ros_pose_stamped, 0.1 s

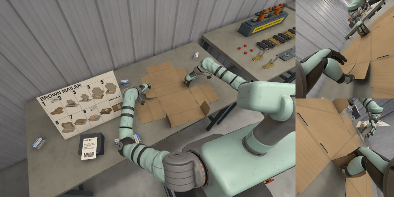R 607 -157 26, 17 1 -99, -3 100 0, 0, tips 13 34 102, 18 44 104, 3 44 104. L 613 159 74, 22 -30 -93, -55 75 -37, 44, tips 12 -11 104, 18 -68 105, 3 -68 105. Base. Camera 26 354 896, 53 -18 -83, -35 -94 -2
right_pose: {position: {x: 0.6073, y: -0.1572, z: 0.0264}, orientation: {x: -0.015, y: 0.996, z: 0.004, w: 0.086}}
right_gripper: {position: 0.0000}
right_thumb: {thumb_x: 0.0132, thumb_y: 0.0341, thumb_z: 0.1024}
right_index: {index_x: 0.0176, index_y: 0.0441, index_z: 0.1044}
right_middle: {middle_x: 0.0028, middle_y: 0.0438, middle_z: 0.1040}
left_pose: {position: {x: 0.6130, y: 0.1593, z: 0.0744}, orientation: {x: -0.306, y: 0.933, z: -0.180, w: 0.059}}
left_gripper: {position: 0.0438}
left_thumb: {thumb_x: 0.0123, thumb_y: -0.0114, thumb_z: 0.1041}
left_index: {index_x: 0.0177, index_y: -0.0678, index_z: 0.1049}
left_middle: {middle_x: 0.0034, middle_y: -0.0677, middle_z: 0.1051}
base: {forward: 0.0000, left: 0.0000, turn_left: 0.000}

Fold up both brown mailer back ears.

right_pose: {position: {x: 0.6071, y: -0.1576, z: 0.0250}, orientation: {x: -0.015, y: 0.996, z: 0.003, w: 0.086}}
right_thumb: {thumb_x: 0.0152, thumb_y: 0.0536, thumb_z: 0.0928}
right_index: {index_x: 0.0163, index_y: 0.0284, index_z: 0.0966}
right_middle: {middle_x: 0.0038, middle_y: 0.0361, middle_z: 0.1002}
left_pose: {position: {x: 0.6181, y: 0.1602, z: 0.0677}, orientation: {x: -0.310, y: 0.932, z: -0.180, w: 0.059}}
left_thumb: {thumb_x: 0.0122, thumb_y: -0.0113, thumb_z: 0.1040}
left_index: {index_x: 0.0176, index_y: -0.0676, index_z: 0.1054}
left_middle: {middle_x: 0.0034, middle_y: -0.0675, middle_z: 0.1056}
base: {forward: -0.0001, left: 0.0002, turn_left: 0.000}
